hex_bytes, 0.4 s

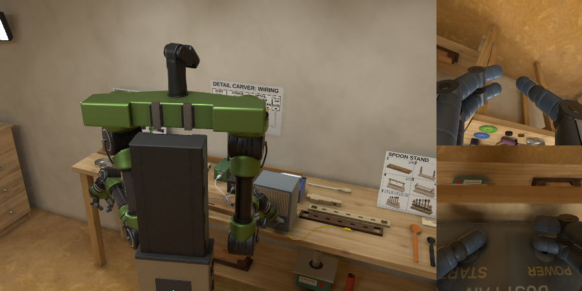R 240 1158 1586, 12 91 40, -96 0 28, 47, tips 0 -33 130, 12 31 131, -12 31 130. L -539 1042 1571, 1 95 31, -100 0 4, 15, tips 0 17 145, 12 -16 146, -12 -16 146. Base. Camera 2030, 0 42 91, 100 0 0

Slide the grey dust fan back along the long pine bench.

7817F28477E58017D7973800800800800800800800800800800800800800800800DFD800800800800800800800800800800800800
